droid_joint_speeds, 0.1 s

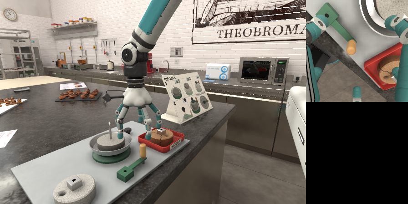R joints 1 36 105 0 39 98, 586 -8 153, 0 -1 -100, -15 -99 1, 137, tips 0 -77 147, 72 -23 147, 45 61 147, -45 62 146, -72 -23 147. Torso joints 867. Camera 229 457 411, 51 -82 -27, -85 -53 -1

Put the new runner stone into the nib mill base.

[-0.33, 0.05, -0.07, 0.00, 0.02, 0.33, 0.13, 0.000, 0.000, 0.000, 0.000, 0.000, 0.000, 0.000, 0.000, 0.000, 0.000, 0.000, 0.000, 0.000, 0.000, 0.000, 0.000]
